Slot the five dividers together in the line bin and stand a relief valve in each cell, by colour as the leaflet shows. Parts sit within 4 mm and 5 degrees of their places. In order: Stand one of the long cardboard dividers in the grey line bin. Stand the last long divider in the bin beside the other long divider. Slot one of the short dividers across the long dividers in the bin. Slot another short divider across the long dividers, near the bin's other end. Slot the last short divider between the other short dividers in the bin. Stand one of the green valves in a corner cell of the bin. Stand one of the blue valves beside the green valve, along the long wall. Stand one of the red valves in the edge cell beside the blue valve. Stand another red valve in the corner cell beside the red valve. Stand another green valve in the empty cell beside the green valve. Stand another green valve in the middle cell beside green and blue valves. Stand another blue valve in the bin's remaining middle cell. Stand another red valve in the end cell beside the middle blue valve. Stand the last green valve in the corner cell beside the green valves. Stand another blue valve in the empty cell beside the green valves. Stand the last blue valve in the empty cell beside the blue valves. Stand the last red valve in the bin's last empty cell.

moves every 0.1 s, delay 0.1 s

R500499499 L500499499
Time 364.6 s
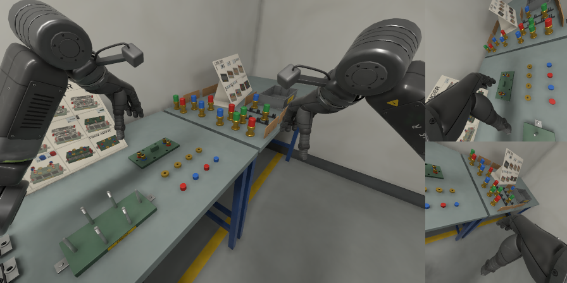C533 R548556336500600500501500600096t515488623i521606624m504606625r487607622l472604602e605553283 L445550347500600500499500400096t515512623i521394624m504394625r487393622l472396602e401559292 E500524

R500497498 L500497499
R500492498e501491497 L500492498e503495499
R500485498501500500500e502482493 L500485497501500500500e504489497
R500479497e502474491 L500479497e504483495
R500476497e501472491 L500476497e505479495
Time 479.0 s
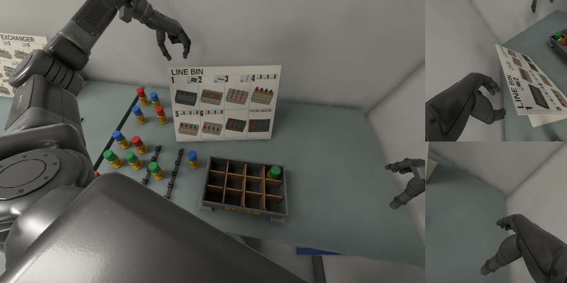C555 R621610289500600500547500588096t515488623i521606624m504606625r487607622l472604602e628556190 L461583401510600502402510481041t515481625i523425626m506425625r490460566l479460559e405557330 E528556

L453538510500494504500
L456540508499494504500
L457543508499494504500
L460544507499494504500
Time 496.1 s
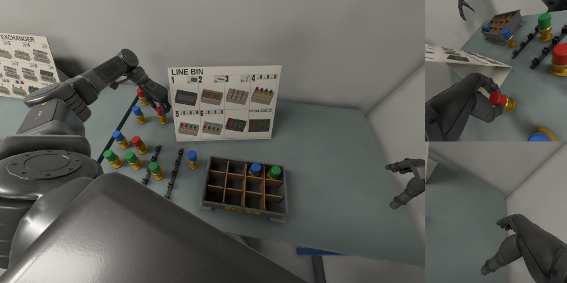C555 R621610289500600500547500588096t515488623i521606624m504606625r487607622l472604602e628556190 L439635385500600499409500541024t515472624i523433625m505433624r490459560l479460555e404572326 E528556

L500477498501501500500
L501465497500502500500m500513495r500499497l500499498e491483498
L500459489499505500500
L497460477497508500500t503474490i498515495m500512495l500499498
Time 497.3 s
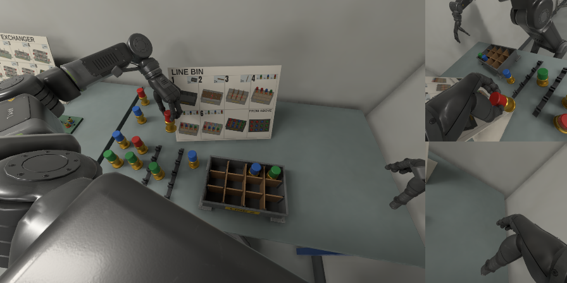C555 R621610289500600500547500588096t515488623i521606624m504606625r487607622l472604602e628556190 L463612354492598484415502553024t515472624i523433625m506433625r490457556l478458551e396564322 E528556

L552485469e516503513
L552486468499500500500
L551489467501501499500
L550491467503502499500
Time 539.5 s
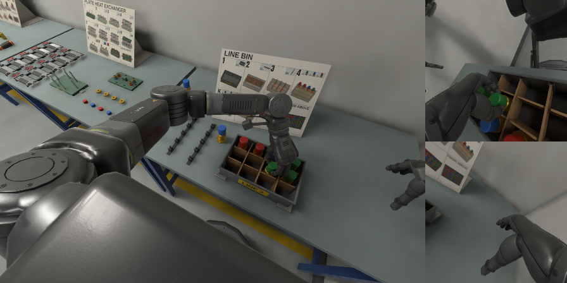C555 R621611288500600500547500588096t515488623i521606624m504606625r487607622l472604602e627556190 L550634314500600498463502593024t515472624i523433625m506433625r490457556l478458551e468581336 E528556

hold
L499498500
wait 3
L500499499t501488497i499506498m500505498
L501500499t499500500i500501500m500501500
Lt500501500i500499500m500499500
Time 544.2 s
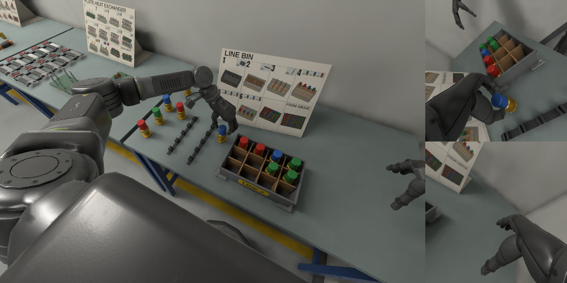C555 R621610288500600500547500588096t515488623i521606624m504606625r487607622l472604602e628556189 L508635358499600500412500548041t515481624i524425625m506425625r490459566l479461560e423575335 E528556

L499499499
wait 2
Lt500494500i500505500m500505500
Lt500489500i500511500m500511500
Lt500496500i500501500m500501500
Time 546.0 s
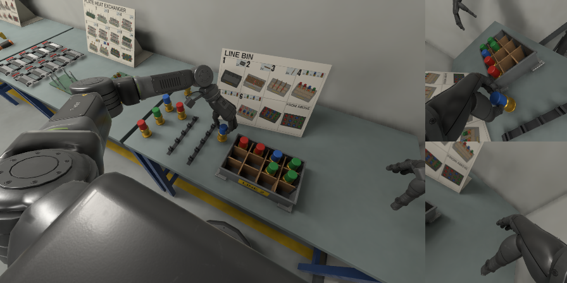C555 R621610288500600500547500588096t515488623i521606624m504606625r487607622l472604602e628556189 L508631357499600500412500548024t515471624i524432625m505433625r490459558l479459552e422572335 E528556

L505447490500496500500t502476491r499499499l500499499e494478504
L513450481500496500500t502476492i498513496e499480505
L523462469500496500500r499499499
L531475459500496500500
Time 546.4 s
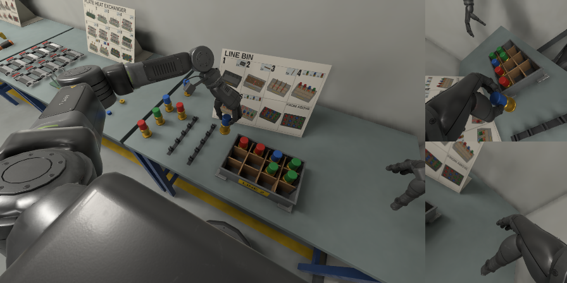C555 R621611288500600500547500588096t515488623i521606624m504606625r487607622l472604602e628556189 L512613353500600500410500543024t515471624i523432625m505433625r490458556l478458551e421565337 E528556

L536483453500495500500
L537487452500495500500
L537488452500495499500
L533494456500495499500e528500507
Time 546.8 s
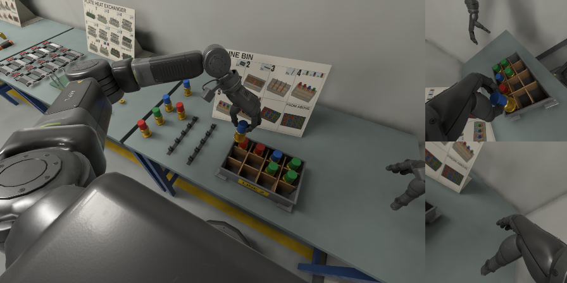C555 R621611288500600500547500588096t515488623i521606624m504606625r487607622l472604602e628556190 L526606335499600500407499537024t515472624i523432625m505433624r490458556l478458551e430565340 E528556

L528506463500496499500e526503505
L518514475500497500500e519507502
L509517487e509509500
L501514496e502507499
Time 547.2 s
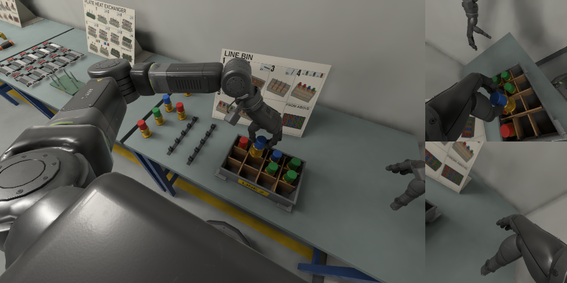C555 R621611289500600500547500588096t515488623i521606624m504606625r487607622l472604602e627556190 L536609322499600501405499532024t515472624i523432625m505433624r490458556l478458551e437567341 E528556

L498511500500499499500t501477492m500511496r500499500
L498506500
hold
hold
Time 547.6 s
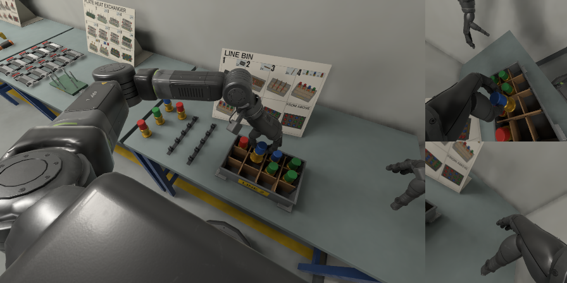C555 R621610288500600500547500588096t515488623i521606624m504606625r487607622l472604602e628556189 L536614322500600500405500531024t515472624i523432625m505433625r490457556l478458551e437569341 E528556

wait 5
L498499500
hold
hold
L498498499
hold
hold
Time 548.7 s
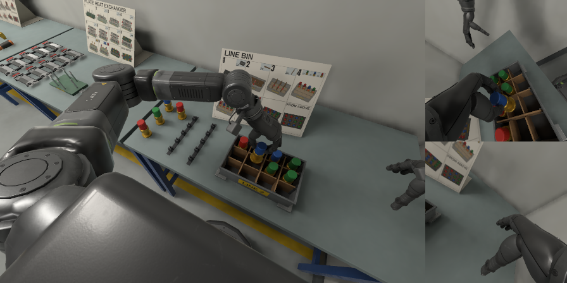C555 R621610288500600500547500588096t515488623i521606624m504606625r487607622l472604602e627556190 L536614322500600500405500531024t515472624i523432625m505433625r490457556l478458551e437569341 E528556

L497507500499500499500
L496517501498500499500
L496531500498500499500
L497537500
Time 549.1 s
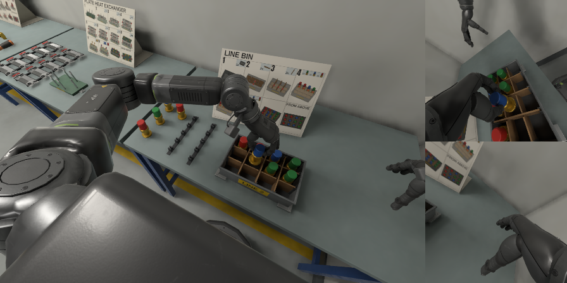C555 R621610288500600500547500588096t515488623i521606624m504606625r487607622l472604602e627556190 L536620322501600499405501531024t515472624i523432625m505433625r490457556l478458551e436572340 E528556

L498536499
L498528499
L499518499
L499510499
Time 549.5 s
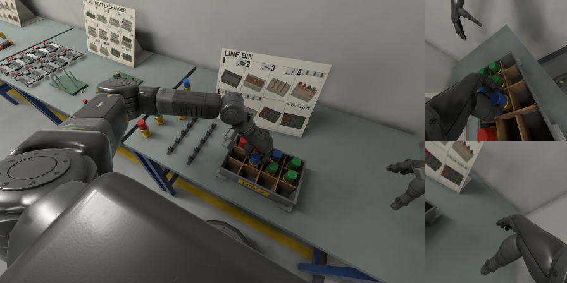C555 R621610288500600500547500588096t515488623i521606624m504606625r487607622l472604602e627556190 L535633322501600498405502531024t515472624i523433625m505433625r490457556l478458551e435578337 E528556

L499504500
hold
hold
hold
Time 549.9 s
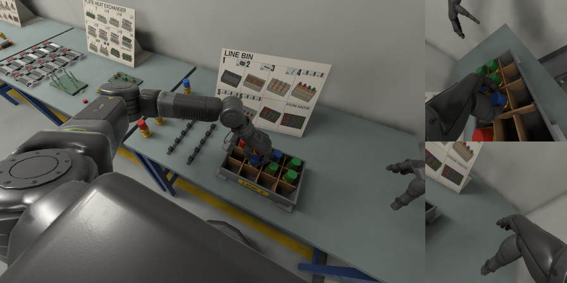C555 R621610288500600500547500588096t515488623i521606624m504606625r487607622l472604602e627556190 L535634322501600498405502531024t515472624i523433625m505433625r490457556l478458551e435579337 E528556

hold
L499499500t501488497i499506498m500506498
L499500501t499500500i500501500m500501500
L499499501t500501500i500499500m500499500
L499497500t500501500i500498500m500498500
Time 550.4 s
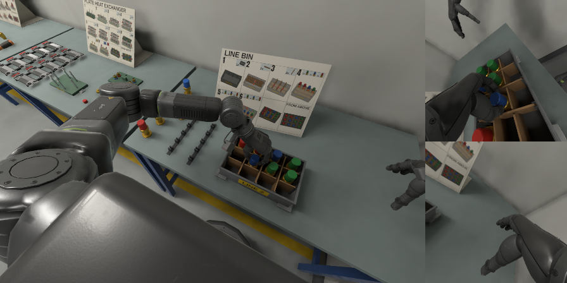C555 R621610288500600500547500588096t515488623i521606624m504606625r487607622l472604602e627556190 L535634322501600498405502531027t515474624i523432625m505432625r490457556l478458551e435579337 E528556

L499492500t500501500i500498500m500498500
L498486500499500500500t500502500i500497500m500497500
L491477504497500500500t500507500i500494500m500494500r500502503l501502502
L482472509495501500500m501496500r500503504l500501503e483483502
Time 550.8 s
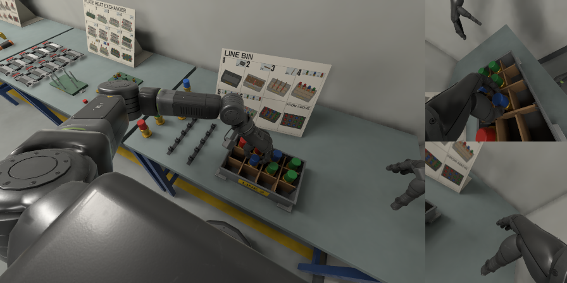C555 R621611288500600500547500588096t515488623i521606624m504606625r487607622l472604602e627556190 L535630323501600497405502531034t515477624i524427625m505428625r490458557l478459551e434577338 E528556

L465477517491501500500i500498500r500502507l501502506e469484497
L452486524487501500500l500501504e460490491
L444496528485502500500r500500504l500500502e458495487
L443499529486503499500l500500502e464496486
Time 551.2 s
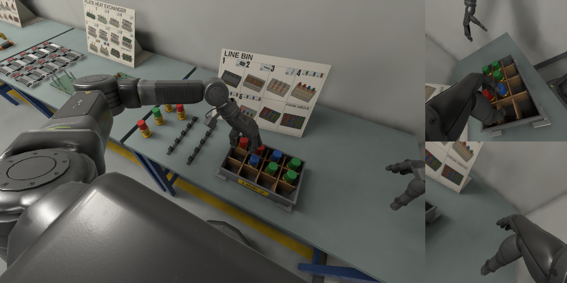C555 R621611289500600500547500588096t515488623i521606624m504606625r487607622l472604602e628556190 L518623331501598482406507532041t515481624i523425625m506426625r490460564l478460557e420572335 E528556

L443500528489504500500r500500502e469495487
L443500526492506500500m500499500e474494488
L443500523496508500500l501500501e477493489
L442500522500510500500e479491490
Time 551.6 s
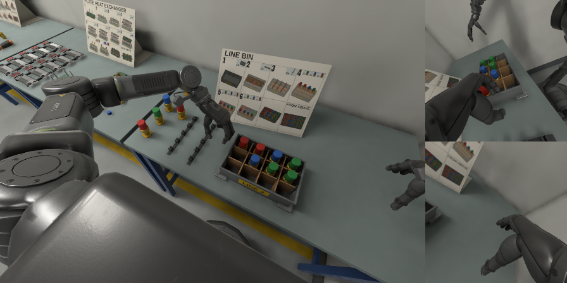C555 R621611288500600500547500588096t515488623i521606624m504606625r487607622l472604602e628556190 L496624341500596471408512538041t515481624i523425625m506425625r490460566l478461558e409570330 E528556

L442500521504512499500l500500501e480490490
L442500521506514498500e481489490
L443499520508514498500
L442499519508513498500
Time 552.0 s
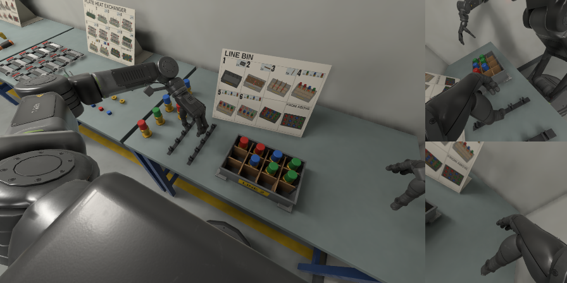C555 R621611288500600500547500588096t515488623i521606624m504606625r487607622l472604602e628556190 L474624349499597478417511554041t515481624i523425625m506425625r490460566l478461559e401566326 E528556

L441498518508511498500
L440499518508509499500
L440499517508506499500
L441499516507505499500
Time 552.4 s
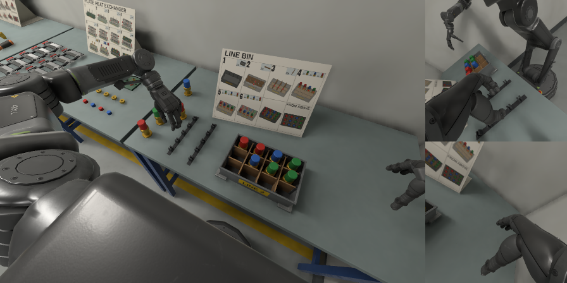C555 R621610288500600500547500588096t515488623i521606624m504606625r487607622l472604602e628556190 L451623357499599489424507565041t515481624i523425625m506425625r490460566l478461559e394561320 E528556

L442499515507503499500
L445499514507502500500
L452501512506502500500
L463502509504502500500
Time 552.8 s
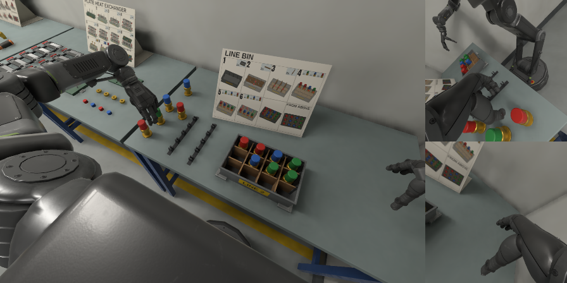C555 R621610288500600500547500588096t515488623i521606624m504606625r487607622l472604602e628556190 L429623363501600498427502568041t515481624i523425625m506425625r490460566l478461559e388558315 E528556

L479506506
L492508502501500501500
L499506500
hold
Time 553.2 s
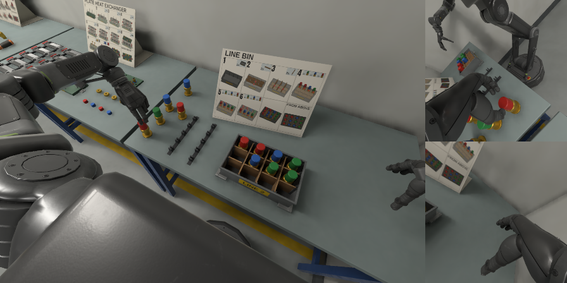C555 R621610288500600500547500588096t515488623i521606624m504606625r487607622l472604602e628556189 L423626365500600500427501569041t515481624i523425625m506425625r490460566l478461559e388558315 E528556

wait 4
L501499500
L502499500
L503499500
hold
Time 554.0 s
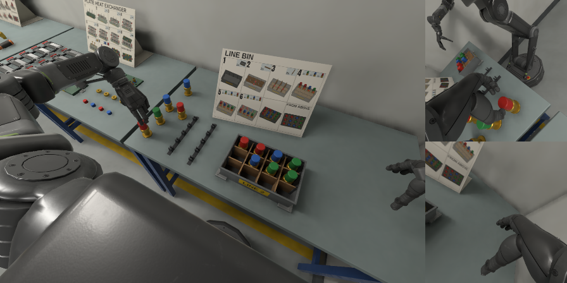C555 R621610288500600500547500588096t515488623i521606624m504606625r487607622l472604602e628556190 L424626365500600500427500569041t515481624i523425625m506425625r490460566l478461559e388558315 E528556

hold
hold
L500507500
L500514500
L501519499
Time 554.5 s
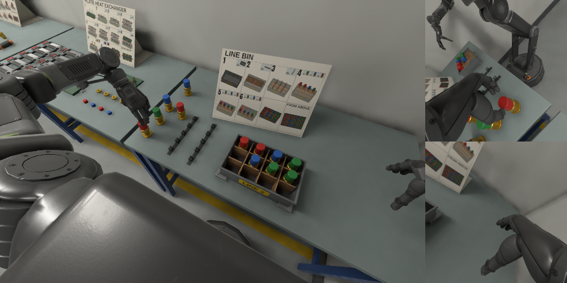C555 R621610289500600500547500588096t515488623i521606624m504606625r487607622l472604602e628556190 L424629365500600500427500569041t515481624i523425625m506425625r490460566l478461559e389559315 E528556

L501518500
L500514500
L500510500e503501503
L500506499
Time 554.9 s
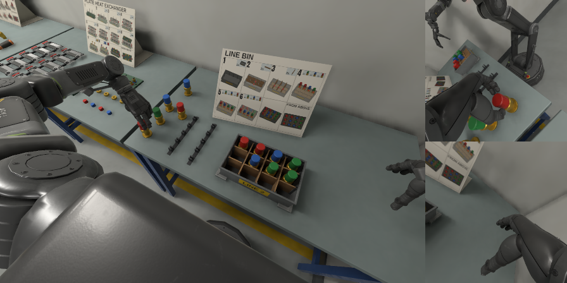C555 R621610288500600500547500588096t515488623i521606624m504606625r487607622l472604602e628556190 L424635365500600500427500569041t515481624i523425625m506425625r490460566l478461559e390561316 E528556

hold
hold
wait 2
Lt500495500i500505500m500505500
Lt500489500i500511500m500511500
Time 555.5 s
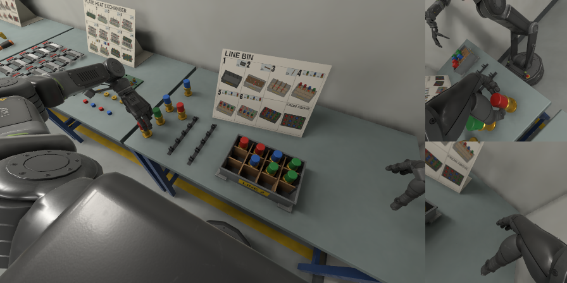C555 R621611288500600500547500588096t515488623i521606624m504606625r487607622l472604602e628556190 L424636365500600500427500569039t515480624i524426625m506426625r490460566l478461559e391561317 E528556

Lt500498500i500503500m500502500
Lt501493498i500502499m500501499r500500499l501500499
Lt502483495i499505498m500504497r500500497l501500498
Lt503471490i499512496m499512495l501500497
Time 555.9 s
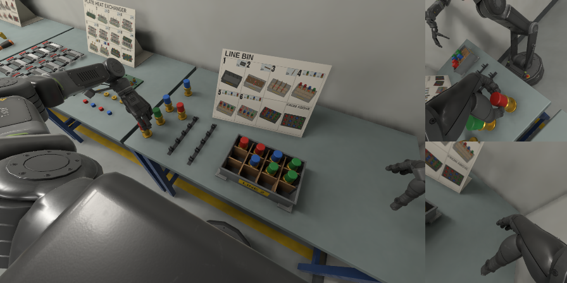C555 R621611288500600500547500588096t515488623i521606624m504606625r487607622l472604602e628556190 L424636365500600500427500568026t515472623i524431625m506432624r490460565l479461558e391561317 E528556

Li498514496r500500497
Lt503474490i498517495m499512496r500500497l501500498
Lt503474490i498518495m500512496l500500498
Lr500500497l500500498
L501495499t504473490l500500498
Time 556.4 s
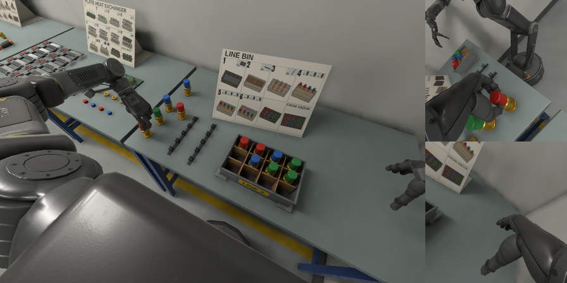C555 R621611288500600500547500588096t515488623i521606624m504606625r487607622l472604602e628556190 L424636365500600500427500568023t514471623i524432625m506434623r490460561l479460555e391561317 E528556

L501489499r500499497l500499498
L508483497500502500500
L522481492500505500500
L539481486500507500500t504473490i497516495m500510496r500499498l500499498
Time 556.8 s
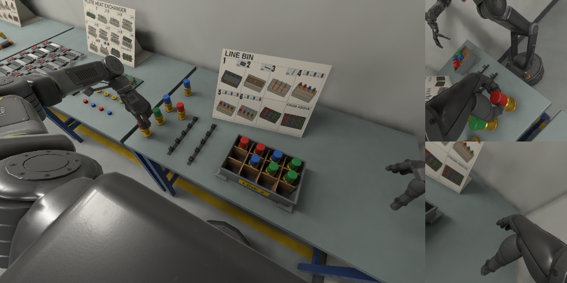C555 R621611288500600500547500588096t515488623i521606624m504606625r487607622l472604602e628556189 L426632364500600500428500570023t514471623i525432625m506434624r490459558l478460553e390560316 E528556

L551482481500509500500
L557484479500510500500t504474491m500510497r500499499
L558485479500510500500
L558486479500510500500r499498499e516506515
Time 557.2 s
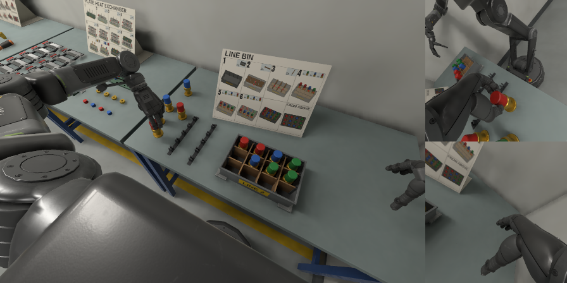C555 R621611288500600500547500588096t515488623i521606624m504606625r487607622l472604602e628556190 L445626357500600500438500578023t515471623i524432625m506434624r490458556l478459551e392561319 E528556

L558486478500510500500e520506518
L559486478500510499500t503475491i498515496m499509497
L558485478500510499500t503476492
L558485479499510499500
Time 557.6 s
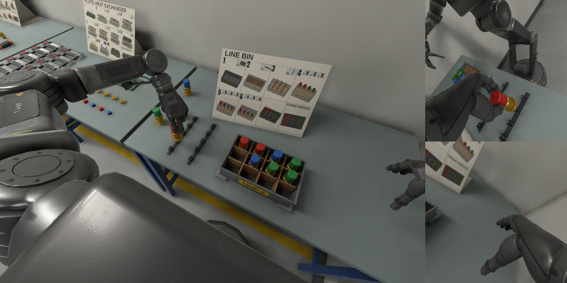C555 R621611288500600500547500588096t515488623i521606624m504606625r487607622l472604602e628556190 L468621349500600500449500586023t515471624i524432625m506434624r489457556l478459551e401564326 E528556

L558486479500510500500t503477492i497515496
L557486480500510500500
L557485479500510500500t503479493i498514496m500508497e546506522
L557486479500509499500e549503520
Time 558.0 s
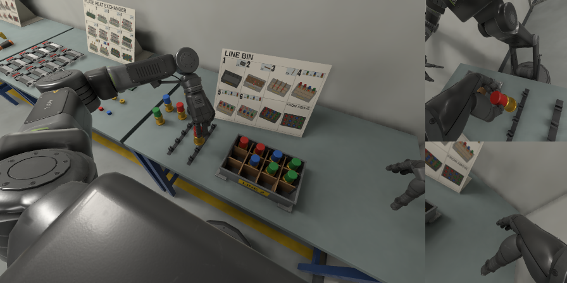C555 R621611288500600500547500588096t515488623i521606624m504606625r487607622l472604602e628556189 L491616341500600500461500592023t515471624i523432625m505434624r489457556l478459551e418568335 E528556

L557487479500509499500e553502518
L554488480500510499500
L548490482500509500500
L537494485500507500500
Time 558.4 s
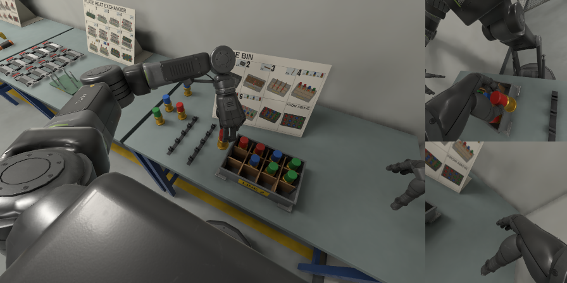C555 R621611288500600500547500588096t515488623i521606624m504606625r487607622l472604602e627556189 L513612333500600500474500597023t515471624i524432625m505434624r489457556l478459551e438569341 E528556

L524500490500505500500
L511506495500503499500
L503508498
L499507499
